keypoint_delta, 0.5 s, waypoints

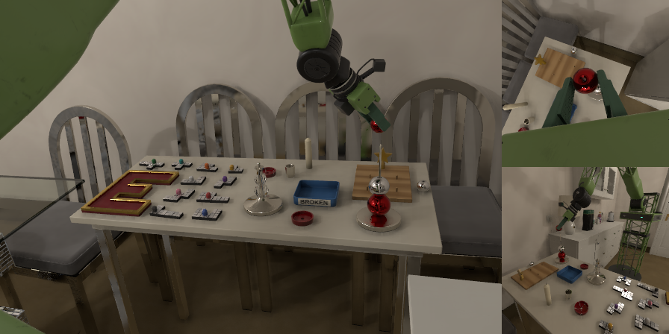R 274 345 950, 60 77 22, 33 1 -94, 39. Base. Camera 601, -4 41 91, 100 10 0

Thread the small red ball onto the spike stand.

R500519484502500495499500503
